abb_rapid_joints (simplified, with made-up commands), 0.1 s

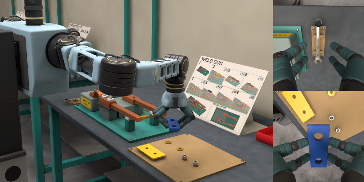R joints 103 102 -108 123 -95 86 -121, 336 -425 134, 0 1 -100, 79 -62 -1, 30, tips 19 -23 109, 19 23 110, -19 23 109, -19 -23 110. L joints 108 78 -118 101 -90 79 105, 448 424 131, 3 3 -100, 11 99 3, 49, tips 19 33 131, 19 -32 131, -19 -32 131, -19 33 131. Torso joints 766. Base. Camera -524 -1290 611, 60 75 -27, 78 -63 1
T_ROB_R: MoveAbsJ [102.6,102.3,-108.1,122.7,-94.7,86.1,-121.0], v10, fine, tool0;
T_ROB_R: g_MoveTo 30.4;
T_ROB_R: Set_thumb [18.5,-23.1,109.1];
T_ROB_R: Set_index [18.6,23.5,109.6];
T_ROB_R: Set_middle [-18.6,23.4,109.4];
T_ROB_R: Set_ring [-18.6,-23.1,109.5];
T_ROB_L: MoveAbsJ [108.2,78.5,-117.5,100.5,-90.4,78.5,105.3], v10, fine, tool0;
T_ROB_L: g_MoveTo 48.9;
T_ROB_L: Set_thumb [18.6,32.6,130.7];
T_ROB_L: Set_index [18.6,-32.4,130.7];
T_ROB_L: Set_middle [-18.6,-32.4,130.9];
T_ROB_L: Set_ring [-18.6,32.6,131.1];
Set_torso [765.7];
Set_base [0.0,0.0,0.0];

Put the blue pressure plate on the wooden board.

T_ROB_R: MoveAbsJ [99.0,103.9,-114.5,115.4,-98.9,76.6,-125.9], v300, fine, tool0;
T_ROB_R: g_MoveTo 15.5;
T_ROB_R: Set_thumb [18.5,-16.7,105.8];
T_ROB_R: Set_index [18.6,12.4,103.5];
T_ROB_R: Set_middle [-18.6,12.4,103.3];
T_ROB_R: Set_ring [-18.6,-12.7,104.1];
T_ROB_L: MoveAbsJ [108.1,78.3,-117.6,100.4,-90.4,78.3,105.3], v10, fine, tool0;
T_ROB_L: g_MoveTo 49.4;
T_ROB_L: Set_thumb [18.6,32.8,130.7];
T_ROB_L: Set_index [18.6,-32.8,130.8];
T_ROB_L: Set_middle [-18.6,-32.8,131.0];
T_ROB_L: Set_ring [-18.6,33.0,131.2];
